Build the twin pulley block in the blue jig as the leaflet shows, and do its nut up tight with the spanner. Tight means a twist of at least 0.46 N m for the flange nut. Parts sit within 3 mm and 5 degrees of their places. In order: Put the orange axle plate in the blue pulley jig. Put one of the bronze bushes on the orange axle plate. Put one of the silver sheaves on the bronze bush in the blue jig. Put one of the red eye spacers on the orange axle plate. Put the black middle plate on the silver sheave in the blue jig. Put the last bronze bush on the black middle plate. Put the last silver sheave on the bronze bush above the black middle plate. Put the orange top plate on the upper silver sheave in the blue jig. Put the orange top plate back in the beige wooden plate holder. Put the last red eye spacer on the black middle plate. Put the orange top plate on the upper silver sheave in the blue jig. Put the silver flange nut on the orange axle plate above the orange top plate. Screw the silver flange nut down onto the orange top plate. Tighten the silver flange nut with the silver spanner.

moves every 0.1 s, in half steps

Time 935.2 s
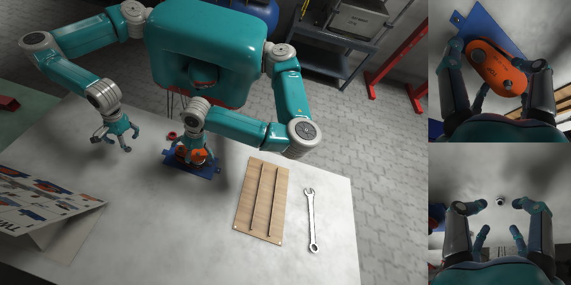C555 R438657352500600500461500592059t500464623i536500623m500536622r464500623e381606395 L502657344499600502530499595056t500534623i576500621m500465623r424500622e573604328

L502484501
L502484501
L503484502t500487496m500520493
L501484503t500509503i517500490m500489504r484500490
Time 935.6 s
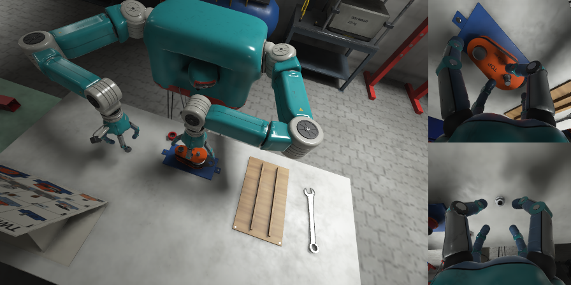C555 R439657352500600500461500592059t500464623i536500623m500536622r464500623e381606395 L502655344499600502530499595024t500521619i576500621m500484617r424500622e574603328

L499498502
Lr485500491
L502500501i508500494r492500494
Li506500496r494500496
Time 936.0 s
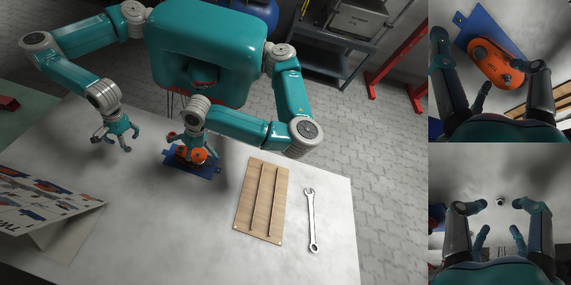C555 R438657352500600500461500592059t500464623i536500623m500536622r464500623e381606395 L502655344499600502530499595049t500532623i592500612m500469623r407500612e574603328

Lr496500497
Lt500502500m500498500
L498496503498500496500t500510500m500489500
L492496504495500489500t500515500m500484500
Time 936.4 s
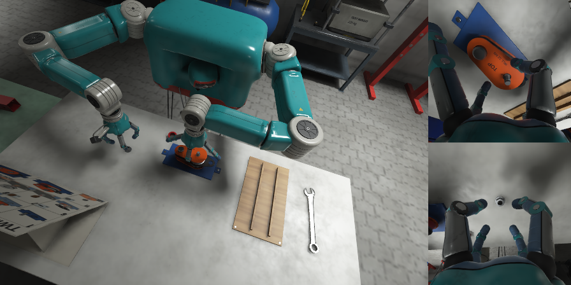C555 R439657352500600500461500592059t500464623i536500623m500536622r464500623e381606395 L502655344500600501530499595055t500535623i596500609m500466623r404500609e573603328

L488496506493500485500t500513500
L488498506491500484500
L494502505
L501510503498500496500
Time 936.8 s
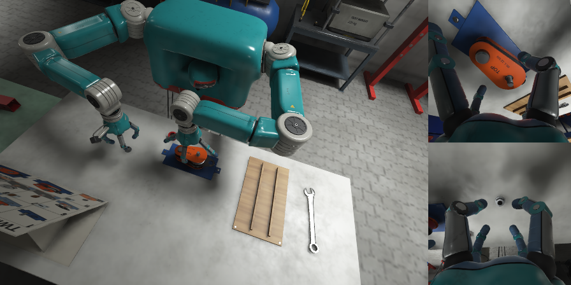C555 R438657352500600500461500592059t500464623i536500623m500536622r464500623e381606395 L500655344510599497530500595081t500547623i596500609m500453623r404500609e565601328

L502514501
L499512502
L499508502
L502504501
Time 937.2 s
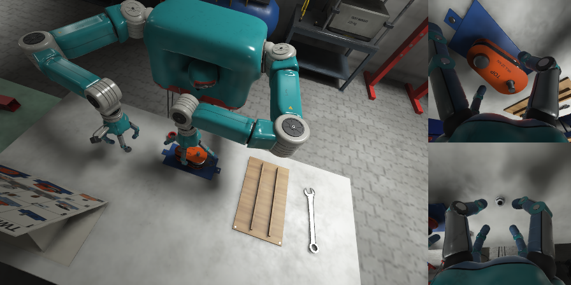C555 R438657352500600500461500592059t500464623i536500623m500536622r464500623e381606395 L500659344510599497530500595081t500547623i596500609m500453623r404500609e564603328

L502502501
hold
hold
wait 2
L501498503t500494500m500506500
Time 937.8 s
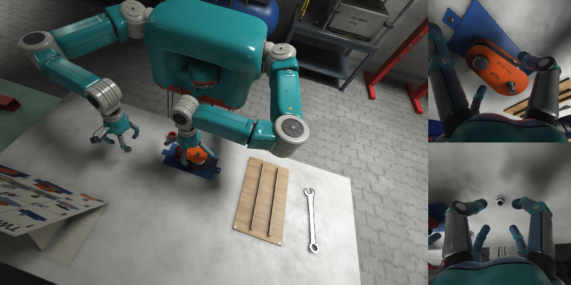C555 R438657352500600500461500592059t500464623i536500623m500536622r464500623e381606395 L500659344510599496530500595081t500547623i596500609m500453623r404500609e565603328

Lt500488500m500512500
Lt500488500m500512500
Lt500489500m500512500
Lt500496499i499500501m500506499
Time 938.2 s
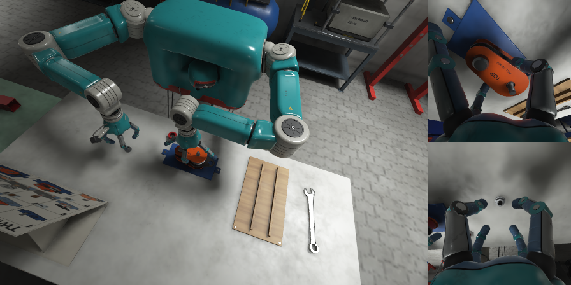C555 R438657352500600500461500592059t500464623i536500623m500536622r464500623e381606395 L500660344510599496530500595056t500534623i596500609m500465623r404500609e565603328

Lt500498500i500500499m500501500
Lt500492500i498500501m500505500r498500498
Lt500494501i493500506m500504501r506500505
Li493500506r507500506
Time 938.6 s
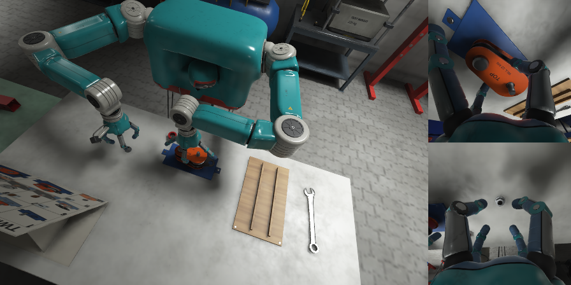C555 R438657352500600500461500592059t500464623i536500623m500536622r464500623e381606395 L500659345510599497530500595055t500532624i594500610m500464624r405500610e565603328

Li493500505m500506500
Li492500505r503500503
Li493500505
Li492500505r502500501
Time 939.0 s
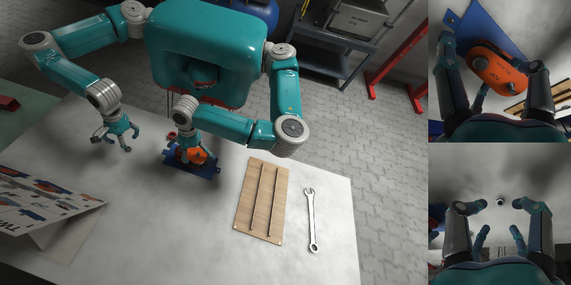C555 R438657352500600500461500592059t500464623i536500623m500536622r464500623e381606395 L500659345510599496530500595055t500533625i584500617m500464625r412500616e565603328

Lr504500502
Li497500501r505500503
hold
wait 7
Lt500498500i495500502m500504500r504500502
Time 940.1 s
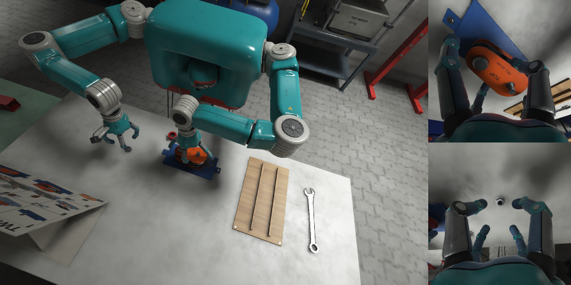C555 R438657352500600500461500592059t500464623i536500623m500536622r464500623e381606395 L500659345510599496530500595055t500533625i580500619m500464625r417500619e565603328

Lt500506502i494500503m500493502r505500503
Lt500524502i494500503m500480502r507500503
Lt500534500i496500502m500467499r507500503
Lt500530497
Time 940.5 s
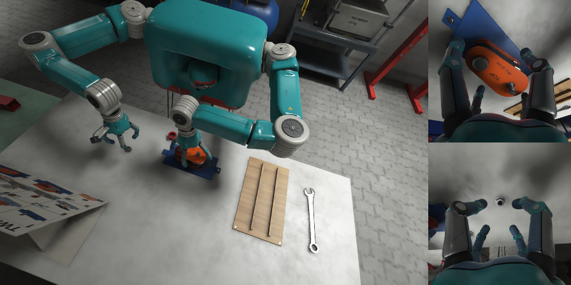C555 R438657352500600500461500592059t500464623i536500623m500536622r464500623e381606395 L500660344510599496530500595092t500553627i574500622m500447627r424500622e565603328

Lt500518496m500480496
L499496502t500509497i499500501
Lt500505499
Lt500504499
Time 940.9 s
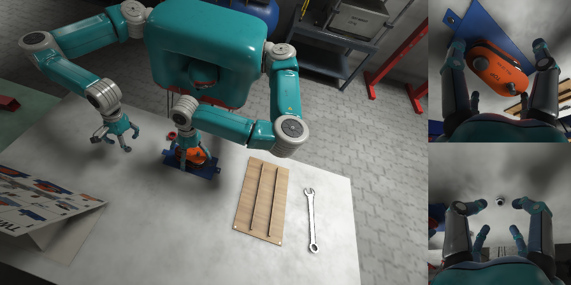C555 R438657352500600500461500592059t500464623i536500623m500536622r464500623e381606395 L500660344510599496530500595126t500573623i573500623m500428623r427500623e564603328

Lt500501500
Lt500495500i495500500m500504500r506500501
Lt500494500i495500500
Lm500504500r505500500
Lt500496500i496500500m500504500r499500500
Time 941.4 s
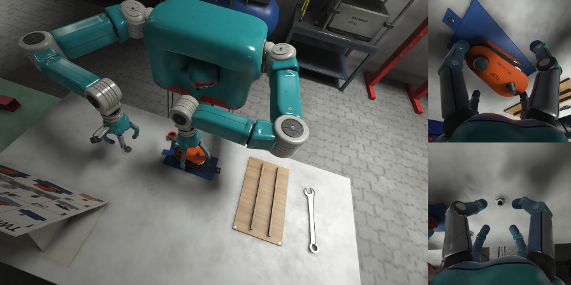C555 R439657352500600500461500592059t500464623i536500623m500536622r464500623e381606395 L500660344510599496530500595122t500568623i568500623m500432624r431500623e564603328

Lt500497500i496500500m500504500
Lt500497500i496500500m500504500
Lt500497500i501500500m500503499
Lt500497500i502500500m500503499
Lm500504500
Lt500498500m500505500
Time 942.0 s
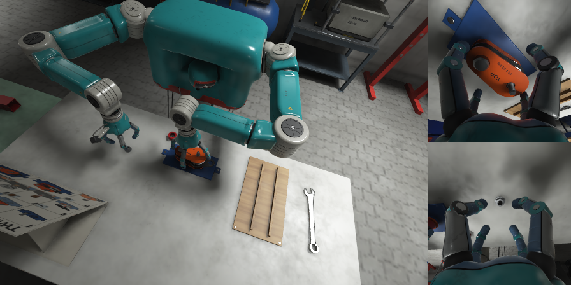C555 R438657352500600500461500592059t500464623i536500623m500536622r464500623e381606395 L500660344510599496530500595110t500562623i568500623m500439623r429500623e564603328

Lt500498500m500505500
Lm500505500
Lm500505500
Lt500504500m500505500
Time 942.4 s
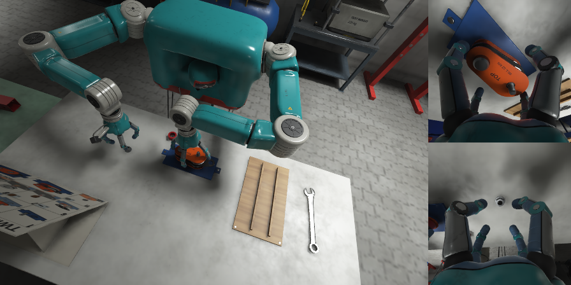C555 R438657352500600500461500592059t500464623i536500623m500536622r464500623e381606395 L500660344510599496530500595102t500560623i568500623m500445623r429500623e564603328

Lm500505500
Lm500505500
Lm500505500
Lm500505500
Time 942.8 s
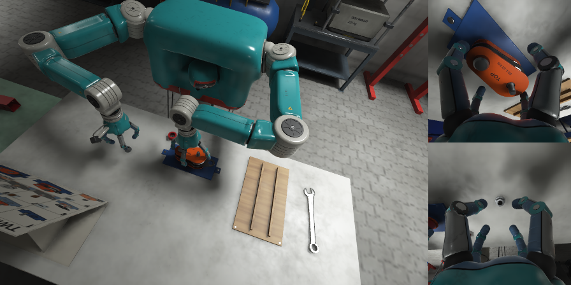C555 R438657352500600500461500592059t500464623i536500623m500536622r464500623e381606395 L500659344510599496530500595100t500564623i568500623m500451623r429500623e564603328

Lm500505500
Lm500505500
Lm500505500
Lm500505500
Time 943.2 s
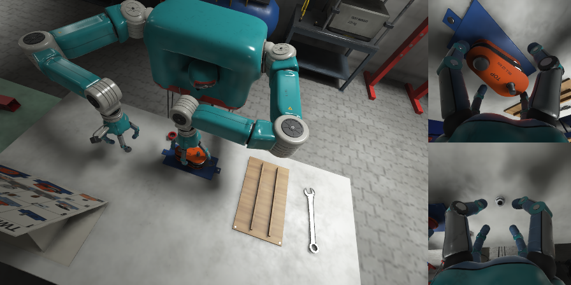C555 R438657352500600500461500592059t500464623i536500623m500536622r464500623e381606395 L500660344510599496530500595095t500564623i568500623m500456623r429500623e564603328

Lm500505500
Lm500505500
Lm500505500
Lm500505500
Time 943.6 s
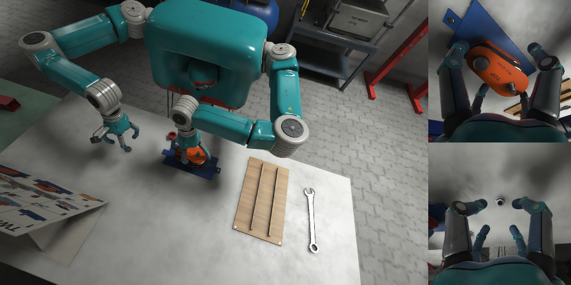C555 R438657352500600500461500592059t500464623i536500623m500536622r464500623e381606395 L500660344510599496530500595089t500564623i568500623m500461623r429500623e564603328

Lm500505500
Lm500505500
Lm500505500
Lt500497500i499500500m500501500r501500500
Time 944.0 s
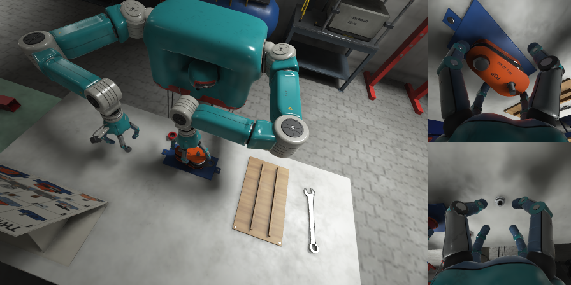C555 R438657352500600500461500592059t500464623i536500623m500536622r464500623e381606395 L500660344510599496530500595086t500564623i568500623m500465623r429500623e564603328

Lt500492501i492500502m500506499r508500503
Lt500487501i484500503m500513496r516500504
Lt500483501i476500503m500521493r525500505
Li476500503
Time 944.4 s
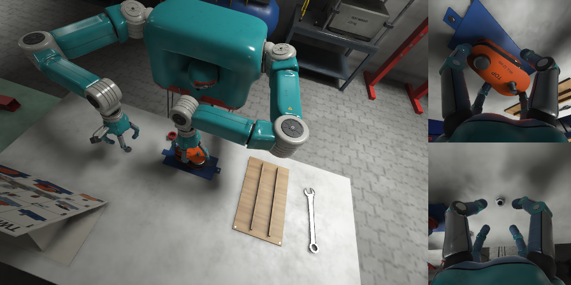C555 R438657352500600500461500592059t500464623i536500623m500536622r464500623e381606395 L500659344510599496530501595062t500549625i561500625m500473621r436500625e564603328

Lt500491499i478500501m500517494r523500502
Lt500495499i478500500m500514495r522500501
hold
hold
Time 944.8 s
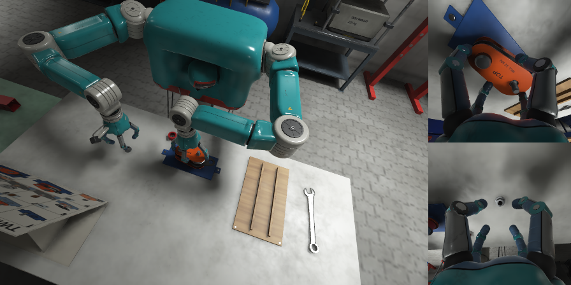C555 R438657352500600500461500592059t500464623i536500623m500536622r464500623e381606395 L500660343510599496529501596055t500542624i561500624m500474621r436500624e564603328

Li478500501
hold
hold
hold
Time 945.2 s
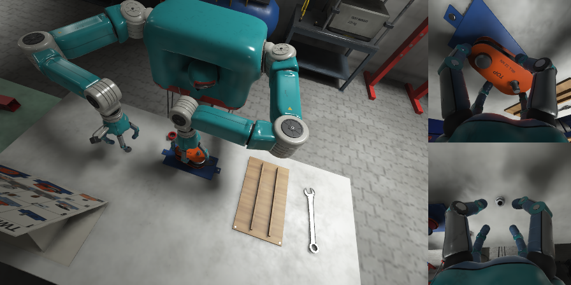C555 R438657352500600500461500592059t500464623i536500623m500536622r464500623e381606395 L500660343510599496529501596055t500542624i562500624m500474621r434500624e564603328

hold
hold
L502496504500500500500
hold
Lm500513495
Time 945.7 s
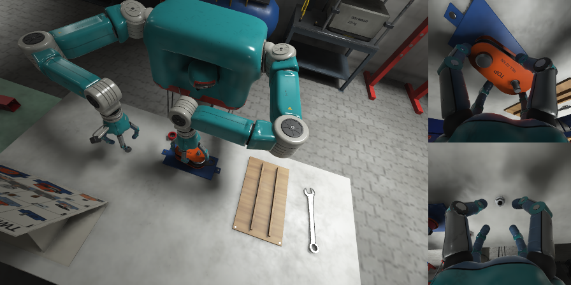C555 R438657352500600500461500592059t500464623i536500623m500536622r464500623e381606395 L500660343510599496529501596055t500543624i563500624m500475621r434500624e564603328

Lr523500503
L501496503500500500500
hold
Lt500498500m500511496
Li478501502r523501503
L501496503500500500500i478501502r523501503
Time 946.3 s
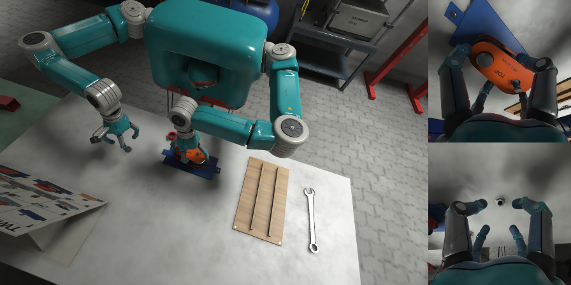C555 R438657352500600500461500592059t500464623i536500623m500536622r464500623e381606395 L499660342510599496529501596055t500544624i562500624m500476621r434500624e564603328

Li478501502r523501503
Li479502502m500509497r523502503
Li479502502r523502503
Li479502502r523502503
Li479502502r523502503
Li479503502r523503503
Li479503502r523503503
Li479503501r523503503
Li479504501r523504503
Li479504501r523504503
Li479504501r523504502
Li479505501r523505502
Li479505501m499508497r523505502
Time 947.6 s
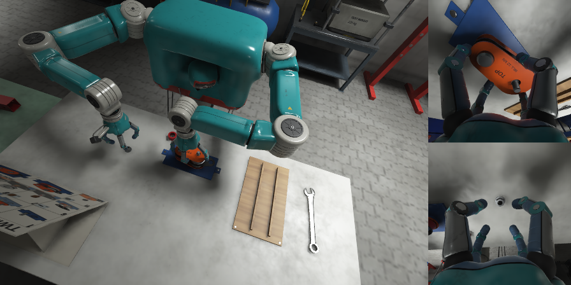C555 R438657352500600500461500592059t500464623i536500623m500536622r464500623e381606395 L499660342510599495528501596054t500544624i561500624m500477621r434500624e564603328

Lt500496499i479505501m499508497r523505502
Li480505501m499508497r523505503
Li480505501r523505503
Li480503502m499507498r522503503
Lt500500501i493503501m499501501r509503502
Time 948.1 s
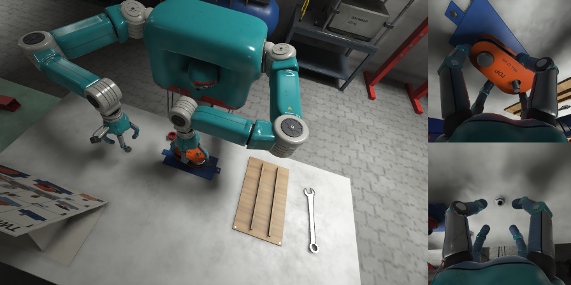C555 R438657352500600500461500592059t500464623i536500623m500536622r464500623e381606395 L499659342511599495528501596054t500544623i562500624m500477621r434500624e564603328

Lt500510503i505503500m500484506r498503501
Lt500519502i519501495m500467506r483501495
Lt500525499i530500487m500460502r477500490
Lt500519498i527500486m500464497r476500486
